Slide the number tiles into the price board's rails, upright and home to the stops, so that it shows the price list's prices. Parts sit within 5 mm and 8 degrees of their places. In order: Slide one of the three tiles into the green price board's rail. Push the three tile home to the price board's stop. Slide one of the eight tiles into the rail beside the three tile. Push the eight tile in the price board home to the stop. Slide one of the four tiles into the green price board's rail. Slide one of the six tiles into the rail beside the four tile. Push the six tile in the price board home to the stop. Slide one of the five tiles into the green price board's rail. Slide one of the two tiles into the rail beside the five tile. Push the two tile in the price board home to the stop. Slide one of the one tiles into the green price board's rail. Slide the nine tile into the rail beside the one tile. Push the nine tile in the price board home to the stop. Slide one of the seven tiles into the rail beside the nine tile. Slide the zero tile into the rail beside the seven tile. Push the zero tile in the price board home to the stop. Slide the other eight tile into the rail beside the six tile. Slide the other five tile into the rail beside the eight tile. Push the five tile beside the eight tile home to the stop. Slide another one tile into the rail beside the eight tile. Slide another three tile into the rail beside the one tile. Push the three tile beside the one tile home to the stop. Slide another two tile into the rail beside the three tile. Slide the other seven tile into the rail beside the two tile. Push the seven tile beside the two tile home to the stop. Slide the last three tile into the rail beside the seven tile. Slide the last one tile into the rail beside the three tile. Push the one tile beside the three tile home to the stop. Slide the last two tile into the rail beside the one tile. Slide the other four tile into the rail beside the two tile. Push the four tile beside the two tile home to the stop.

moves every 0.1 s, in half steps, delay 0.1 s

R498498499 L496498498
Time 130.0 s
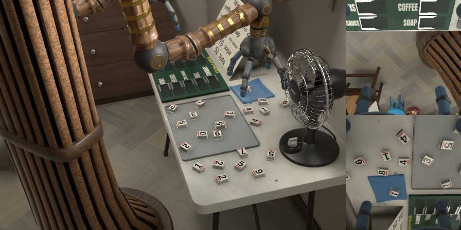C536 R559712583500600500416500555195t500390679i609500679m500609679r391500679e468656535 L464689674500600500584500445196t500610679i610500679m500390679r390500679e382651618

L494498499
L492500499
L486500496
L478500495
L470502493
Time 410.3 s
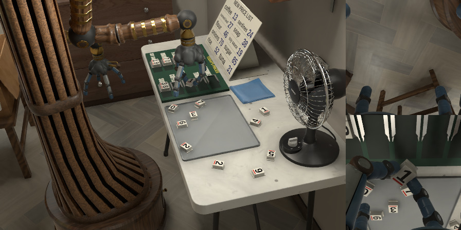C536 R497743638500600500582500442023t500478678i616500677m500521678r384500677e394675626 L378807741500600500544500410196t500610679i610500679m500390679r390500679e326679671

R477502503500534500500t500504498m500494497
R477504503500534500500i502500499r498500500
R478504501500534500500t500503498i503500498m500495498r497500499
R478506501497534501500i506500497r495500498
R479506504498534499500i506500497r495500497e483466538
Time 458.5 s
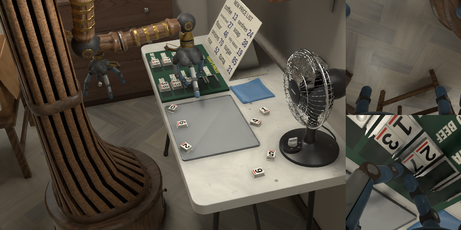C536 R497750648500600500598500521007t500487679i646500658m500514679r354500657e398681614 L377807741500600500544500410196t500610679i610500679m500390679r390500679e326679671

hold
hold
R505496489t500495500m500505500
R509492480t500489500m500510500
R516488468t500484500m500515500
R526482457t500486499m500515500
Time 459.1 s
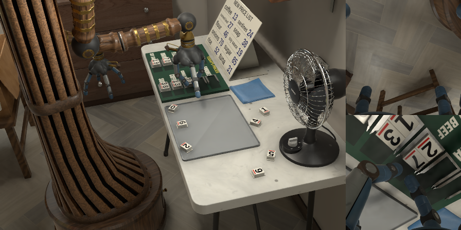C536 R498749645500600500598500521019t500480679i646500658m500519679r354500657e399681613 L378807741500600500544500410196t500610679i610500679m500390679r390500679e326679671

R541476442501502498500e526510490
R553474434499504497500t500496500
R565476432498506499500
R575480435499508497500
R578484438497510497500e574518452
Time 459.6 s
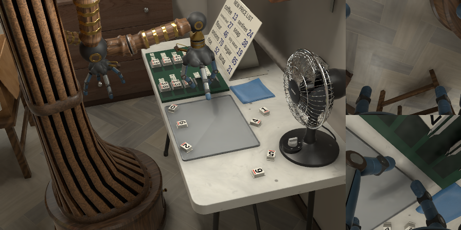C536 R513743629501600499598499517044t500468679i646500658m500532679r354500657e413686606 L377807741500600500544500410196t500610679i610500679m500390679r390500679e326679671

R576486446497510497500
R564490458500508496500
R551492470500506496500
R545492478500506496500
R545494476501506498500
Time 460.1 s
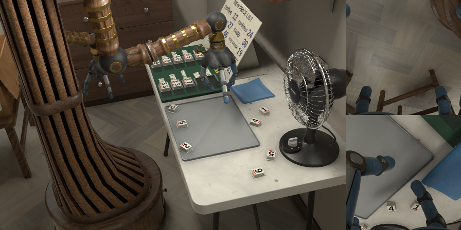C536 R529740618504600496599497510044t500468679i646500658m500532679r354500657e429689591 L378807740500600500544500410196t500610679i610500679m500390679r390500679e326679671

R551498474501506498500e580490398
R560496474502506496500
R564496478502508496500
R576496472500510496500
R588498469501510494500
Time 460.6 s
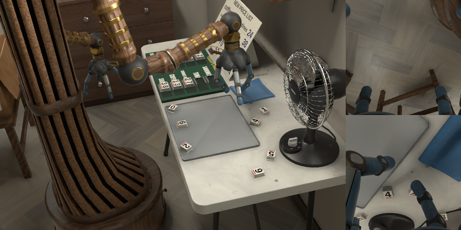C536 R547740610506600494600494502044t500468679i646500658m500532679r354500657e455684564 L378807740500600500544500410196t500610679i610500679m500390679r390500679e326679671

R596500470501512494500
R597502473499512493500e585462472
R596504477499510493500
R592506480501510492500
R592510484501510492500
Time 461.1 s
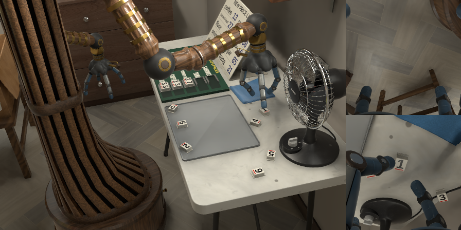C536 R574741603509599491599490491044t500468679i646500658m500532679r354500657e478673558 L378807740500600500544500410196t500610679i610500679m500390679r390500679e326679671

R594514485499510493500
R594518485499510493500
R592520484499508493500e574448520
R591522483501506494500
R585524485501504494500
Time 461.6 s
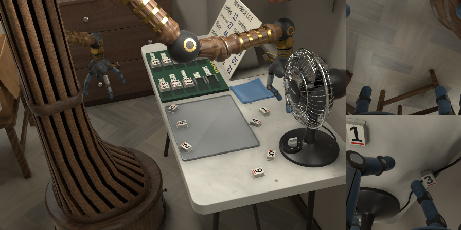C536 R600746598512599488597486482044t500468679i646500658m500532679r354500657e500659564 L378807740500600500544500410196t500610679i610500679m500390679r390500679e326679671

R570524490501504494500
R554520491
R533514495
R517506497
R505502498
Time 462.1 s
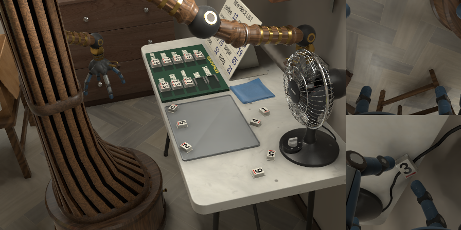C536 R616752595514598488596484479044t500468679i646500658m500532679r354500657e512647575 L378807740500600500544500410196t500610679i610500679m500390679r390500679e326679671

hold
hold
hold
hold
R497498501
R497500501
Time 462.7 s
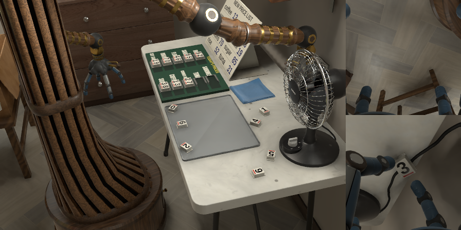C536 R617752595515598488596483479044t500468679i646500658m500532679r354500657e512647575 L378807740500600500544500410196t500610679i610500679m500390679r390500679e326679671

R497502501
R498506499
R498510499
R498510499
R498508499
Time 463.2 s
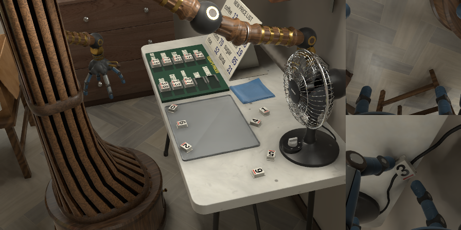C536 R617755595514598488596483479044t500468679i646500658m500532679r354500657e514645578 L378807740500600500544500410196t500610679i610500679m500390679r390500679e326679671

R499508502500500500500
R499506502
R500502500
R496500498
hold
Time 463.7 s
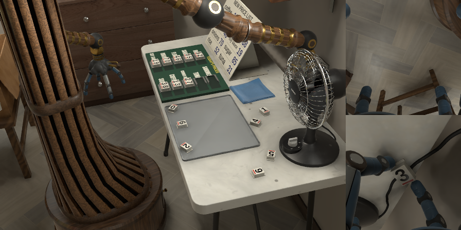C536 R617757595514598488596484479044t500468679i646500658m500532679r354500657e515643582 L378807740500600500544500410196t500610679i610500679m500390679r390500679e326679671

hold
hold
hold
R495496502
R494496504
hold
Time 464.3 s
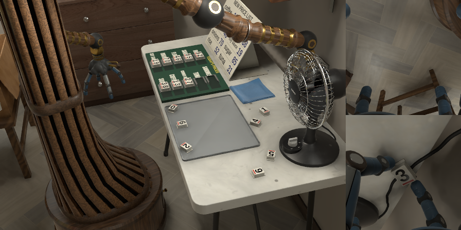C536 R617757595514598488596483479044t500468679i646500658m500532679r354500657e515643581 L378807740500600500544500410196t500610679i610500679m500390679r390500679e326679671

hold
hold
Rt500505500m500495500
hold
Rt500506500m500495500
Rt500504498m500495498r500500501
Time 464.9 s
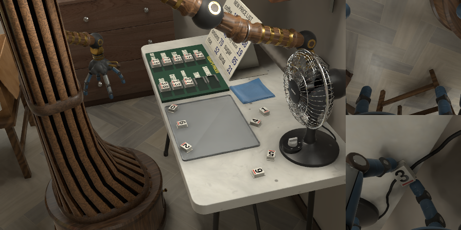C536 R617757595514598488596483479035t500473679i646500658m500528679r354500657e515644581 L378807740500600500544500410196t500610679i610500679m500390679r390500679e326679671

Rt500511494i495500505m500484492r503500503
Rt500517491i492500506m500475486r507500506
Rm499475486r507500506
Rt500519490i490500508m499472484r508500506
R496494498t500518490i494500504r508500506
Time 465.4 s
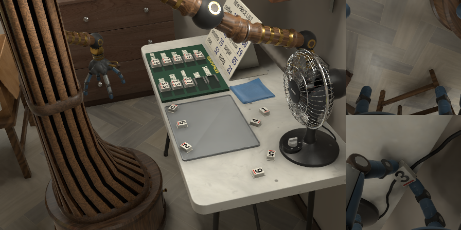C536 R617757595514598488596483479030t500476678i634500668m501526678r361500663e515644581 L378807740500600500544500410196t500610679i610500679m500390679r390500679e326679671

R494488499i497500502m498472484r508500506
R491484500t500516491i498500501m498473484r508500505
R491482500i501500499r508500505
R491480500m497474485r508500505
R491484500r508500505
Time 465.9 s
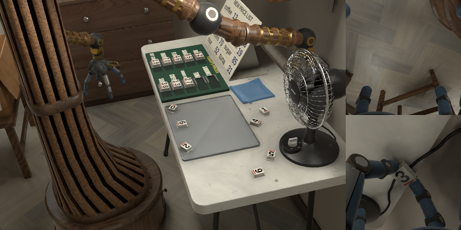C536 R616754595515598488596483479030t500476678i625500674m502526678r372500671e513647577 L378807740500600500544500410196t500610679i610500679m500390679r390500679e326679671

R494488499r509500505
hold
hold
Rt500515492i505500497r503500501
hold
R493496501
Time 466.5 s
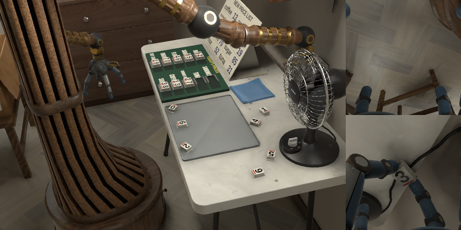C536 R615753595514598488596483479030t500476678i625500674m501526678r383500677e511648574 L378807740500600500544500410196t500610679i610500679m500390679r390500679e326679671

R485492504
R471490507500498500500
R453486508499496502500e465532465
R436482511499490502500
R418478516498482504500
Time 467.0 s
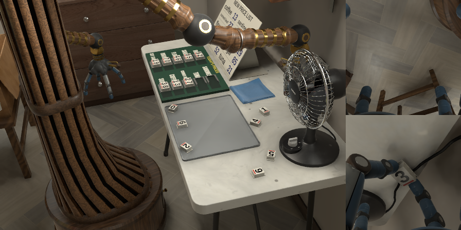C536 R608750597514598488597484482030t500476678i629500671m501526678r384500677e502657565 L378807740500600500544500410196t500610679i610500679m500390679r390500679e326678671

R410478521498474505500
R414478521497468507500 L499500502
R421482520497466507500e452530474
R430484519497464507500
R436488516497464507500
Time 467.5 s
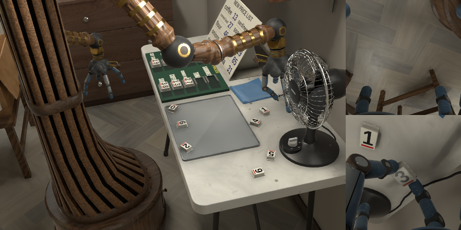C536 R587745602514599490599487506030t500476678i629500671m501526678r384500677e487668558 L378807740500600500544500410196t500610679i610500679m500390679r390500679e326679671

R442488513497464507500
R445490511497464507500
R449494510497464507500
R451494511497464507500e482506486
R453492512499464508500
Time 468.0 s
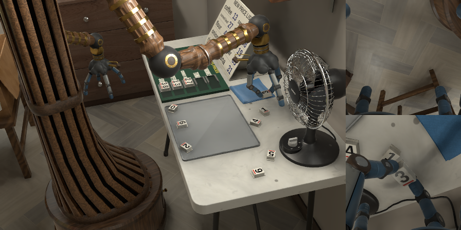C536 R572742606512599492591492540030t500476678i629500671m501526678r384500677e476673554 L378807740500600500544500410196t500610679i610500679m500390679r390500679e326679671

R455492513499464506500
R458494512498464505500
R460496511498466505500
R462496507498466505500e491500481
R462496507499464506500
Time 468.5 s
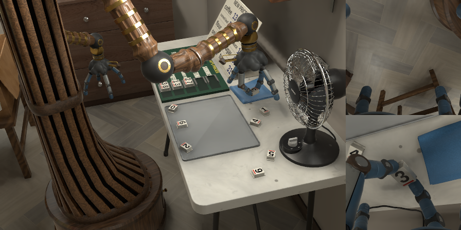C536 R560741609510599494572497569030t500476678i629500671m500526678r384500677e471675550 L378807740500600500544500410196t500610679i610500679m500390679r390500679e326679671

R462496507499464506500
R463498510498464504500
R465500509498464504500
R465498509500466504500
R467496510500466504500
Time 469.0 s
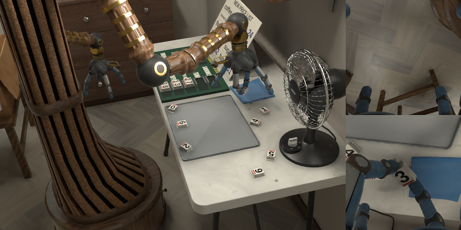C536 R549740612508600496541501591030t500476678i629500671m500526678r384500677e467675544 L378807740500600500544500410196t500610679i610500679m500390679r390500679e326679671

R468494508500464504500
R468496508500464504500e509484475
R468498508498464504500
R469496510498464504500
R469496510500466504500
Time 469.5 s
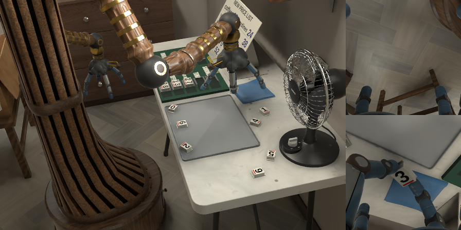C536 R540740614506600497507502600030t500476678i629500671m500526678r384500677e468671537 L378807740500600500544500410196t500610679i610500679m500390679r390500679e326679671

R472498509500466504500
R471500511501464503500
R472500509501464503500
R474500508501464503500
R474500510501464503500
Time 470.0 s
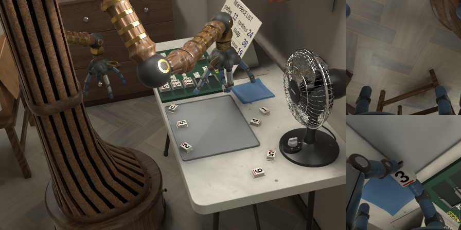C536 R533740617504600499472502596030t500476678i629500671m500526678r384500677e471667532 L378807740500600500544500410196t500610679i610500679m500390679r390500679e326679671

R474500510501464503500
R474500508503464503500
R475500511503464503500
R475500513501466503500
R476500514502466501500
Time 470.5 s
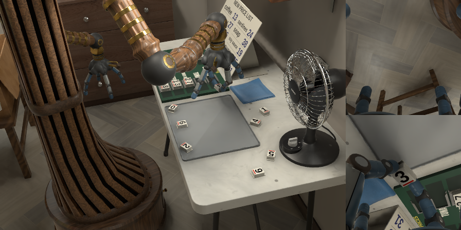C536 R526740620502600501441500581030t500476678i629500671m500526678r384500677e476662528 L378807740500600500544500410196t500610679i610500679m500390679r390500679e326679671

R477502512502464501500
R477502512502464501500t500514492m498473484r501500500
R476502514502464501500e517488497
R478502514502464501500
R479502513502464501500
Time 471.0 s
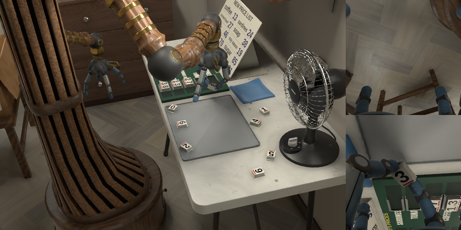C536 R520741624501600503417499555030t500476678i629500671m500526678r385500677e481658526 L378807740500600500544500410196t500610679i610500679m500390679r390500679e326679671

R479504513504464502500
R477504516504466502500t500516492m498472483
R480504515502466501500
R481506518502464501500
R483506519504464500500
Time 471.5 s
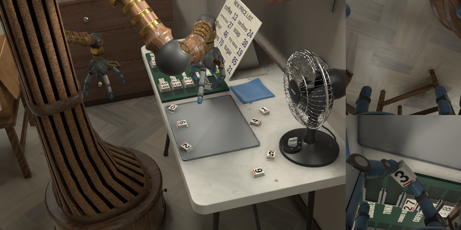C536 R515743628499600505404498527030t500476678i629500671m500526678r385500677e487654526 L378807740500600500544500410196t500610679i610500679m500390679r390500679e326679671

R483506519504464500500t500515492m499473484e520490509
R484508521503464499500
R486510527503464499500m499474485
R489512530504466500500
R491514535504466500500
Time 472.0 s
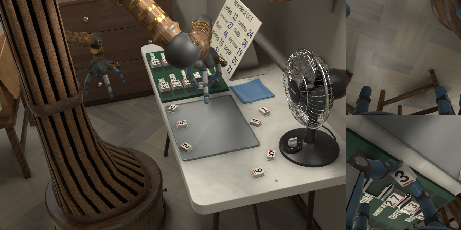C536 R511746635497600507401498488030t500475678i629500671m501525678r385500677e495650531 L378807740500600500544500410196t500610679i610500679m500390679r390500679e326679671

R496516540503470499500t500514493m498475486
R502520545503478499500
R505520539503486499500
R505514524m498476486
R502508510
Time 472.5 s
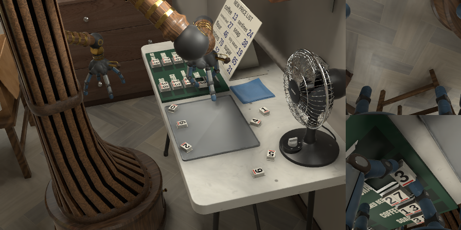C536 R511751645495600508406498467030t500475678i629500671m500525678r385500677e501650542 L378807741500600500544500410196t500610679i610500679m500390679r390500679e326679671

hold
hold
hold
hold
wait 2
R500500500
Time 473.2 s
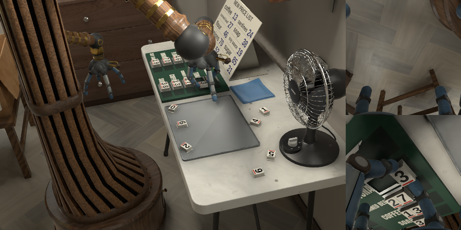C536 R512752646496600508406499467030t500475678i629500671m500525678r385500677e501651542 L378807741500600500544500410196t500610679i610500679m500390679r390500679e326679671

hold
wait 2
Rt500513493i507500495r488500493
Rr487500492
Ri507500495r487500492
Ri507500495r487500491
